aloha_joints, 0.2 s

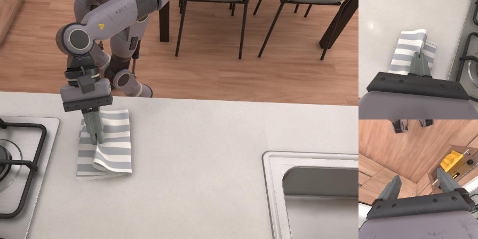R joints 113 7 -79 92 -66 102 -90, 341 12 605, 0 0 -100, 0 100 0, 94. L joints 45 82 -46 83 47 -68 -114, 456 691 425, 34 57 -75, 86 -51 0, 3. Torso joints 375. Camera 533 1007 972, -38 -36 -85, -73 69 3
[0.788, 1.432, -0.811, 1.443, 0.824, -1.187, -1.993, 0.03, 1.978, 0.119, -1.372, 1.599, -1.149, 1.788, -1.575, 1.00, 0.375]

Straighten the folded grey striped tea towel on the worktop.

[0.791, 1.464, -0.801, 1.468, 0.843, -1.166, -2.032, 0.00, 1.978, 0.119, -1.372, 1.598, -1.149, 1.788, -1.575, 1.00, 0.375]
